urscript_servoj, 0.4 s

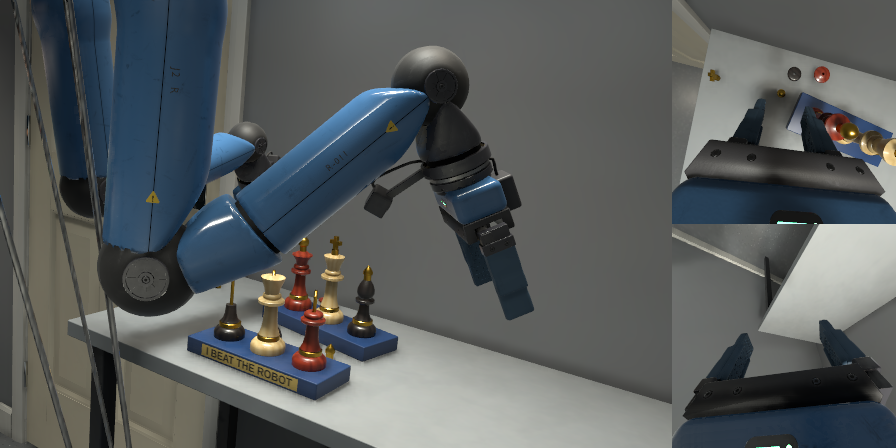R joints 26 -10 144 0 -107 4, 375 -358 281, 41 -20 -89, 49 87 3, 94. L joints 16 1 108 -5 -82 -170, 516 360 157, 41 20 -89, 44 -90 0, 51. Torso joints 784. Base. Camera -178 -814 467, 58 79 -19, 81 -57 10
servoj([0.4495, -0.1786, 2.5215, -0.0004, -1.8661, 0.0698]) # right
rq_move(0) # right
servoj([0.2785, 0.0229, 1.8790, -0.0837, -1.4287, -2.9732]) # left
rq_move(116) # left
set_torso([0.784])
set_base([0.000, 0.000, 0.0000])

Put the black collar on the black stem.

servoj([0.2726, 0.2338, 1.5069, -0.0947, -1.2655, -2.9361]) # left
